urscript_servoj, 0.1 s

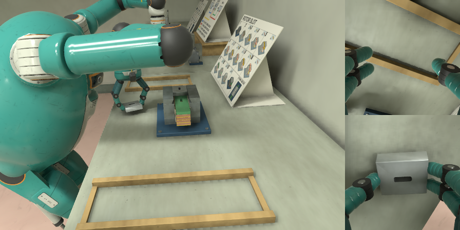R joints 111 45 -73 139 -86 88 104, 277 -43 36, 0 0 -100, -97 -25 0, 54, tips 0 -35 145, 12 36 146, -12 36 146. L joints 118 85 -78 124 -73 88 79, 413 228 112, 0 0 -100, 97 24 0, 72, tips 0 46 145, 12 -44 147, -12 -44 147. Torso joints 401. Base. Camera 305 -941 401, 11 90 -43, 99 -15 -5
servoj([1.9430, 0.7805, -1.2685, 2.4235, -1.5060, 1.5401, 1.8181]) # right
rq_move(146) # right
set_thumb([0.000, -0.035, 0.145]) # right
set_index([0.012, 0.036, 0.146]) # right
set_middle([-0.012, 0.036, 0.146]) # right
servoj([2.0532, 1.4807, -1.3536, 2.1669, -1.2698, 1.5422, 1.3809]) # left
rq_move(109) # left
set_thumb([0.000, 0.046, 0.145]) # left
set_index([0.012, -0.044, 0.147]) # left
set_middle([-0.012, -0.044, 0.147]) # left
set_torso([0.401])
set_base([0.000, 0.000, 0.0000])

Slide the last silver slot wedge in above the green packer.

servoj([1.9473, 0.7851, -1.2616, 2.4200, -1.4959, 1.5426, 1.8028]) # right
rq_move(177) # right
set_thumb([0.000, -0.012, 0.139]) # right
set_index([0.012, 0.018, 0.142]) # right
set_middle([-0.012, 0.018, 0.142]) # right
rq_move(108) # left
set_thumb([0.000, 0.045, 0.145]) # left
set_base([0.000, 0.000, -0.0002])
